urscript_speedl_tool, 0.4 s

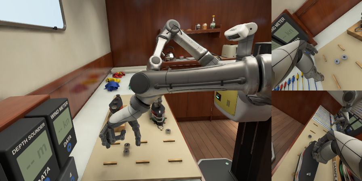R 99 345 773, 0 100 -1, -13 -1 -99, 6, tips 17 40 133, 25 60 134, 6 63 134, -11 45 64. L -64 333 448, 0 100 1, 100 0 0, 84, tips 10 -1 134, 25 -101 136, 7 -102 135, -11 -44 71. Base. Camera 1269, -2 32 95, 100 6 0

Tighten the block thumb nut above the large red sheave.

speedl(in_tool([0.000, 0.000, 0.013, 0.01, 0.00, -0.01]), a=5) # right
rq_move(255) # right
set_thumb([0.002, 0.013, -0.010]) # right
set_index([-0.003, -0.008, -0.005]) # right
set_middle([0.001, -0.009, -0.006]) # right
set_ring([0.000, 0.006, -0.005]) # right
speedl(in_tool([0.000, 0.000, 0.000, 0.00, 0.00, 0.00]), a=5) # left
rq_move(48) # left
set_thumb([0.000, 0.000, 0.000]) # left
set_index([0.000, 0.000, 0.000]) # left
set_middle([0.000, 0.000, 0.000]) # left
set_ring([0.000, 0.000, 0.000]) # left
set_base([0.000, 0.000, 0.000])
